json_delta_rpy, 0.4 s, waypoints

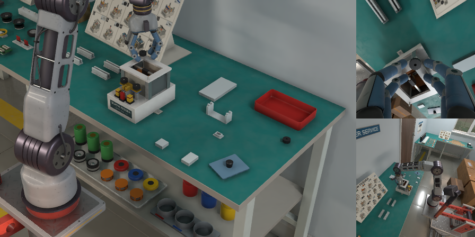R 806 74 152, -3 -6 -100, 85 -53 1, 34, tips 19 -25 147, 18 25 146, -18 25 147, -18 -25 147. Base. Camera -389 -1053 1100, 62 51 -59, 64 -76 2

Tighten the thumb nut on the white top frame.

{"arm": {"position": {"x": 7.2, "y": -2.5, "z": 0.2}, "rotation": {"roll": 0.0, "pitch": 0.0, "yaw": 27.4}, "thumb": {"thumb_x": 0.0, "thumb_y": 0.0, "thumb_z": 0.1}, "index": {"index_x": 0.0, "index_y": -0.1, "index_z": 0.1}, "middle": {"middle_x": 0.0, "middle_y": -0.2, "middle_z": -0.4}, "ring": {"ring_x": 0.0, "ring_y": 0.6, "ring_z": -0.7}}, "base": {"forward": 0.0, "left": 0.1, "turn_left": 0.0}}
